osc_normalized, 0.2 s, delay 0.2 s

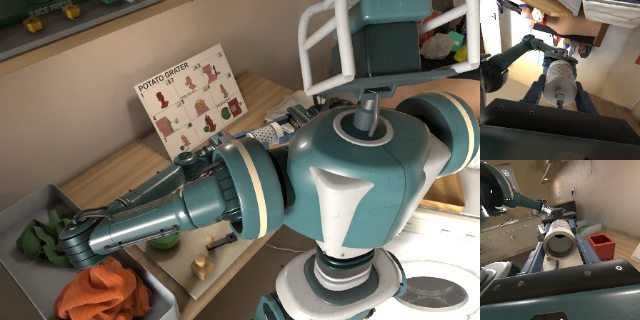R 341 3 1104, -16 99 0, 99 16 2, 58. L 331 63 1105, 16 -99 0, 99 16 -2, 54. Base. Camera -362 378 1753, 68 -26 -69, -36 -93 0

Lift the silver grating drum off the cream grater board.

[0.000, 0.000, 0.000, 0.000, 0.000, 0.000, 0.18, 0.000, 0.000, 0.000, 0.000, 0.000, 0.000, 0.27, -0.007, 0.008, 0.023]
